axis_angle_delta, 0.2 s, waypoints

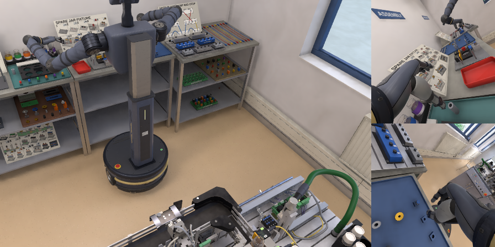R 433 -381 110, 0 0 -100, -85 -53 0, 13, tips 15 27 124, 15 66 125, 6 44 74, -10 40 66, -21 39 59. L 581 328 143, 15 -48 -86, -25 83 -50, 96, tips 15 12 123, 21 -106 124, 4 -106 125, -13 -107 122, -28 -104 102. Base. Camera -1597 701 1247, 61 -45 -65, -53 -84 8

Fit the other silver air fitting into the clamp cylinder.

right position: 0.1 -2.9 -1.7; rotation: -0.99 -0.08 0.10 0.3; gripper: 1.2; thumb: 0.0 0.0 0.0; index: 0.0 0.0 0.0; middle: 0.0 -0.1 0.0; ring: 0.0 0.0 0.0; little: 0.1 0.0 0.0
left position: 0.0 0.0 0.0
base: 0.0 0.0 0.0
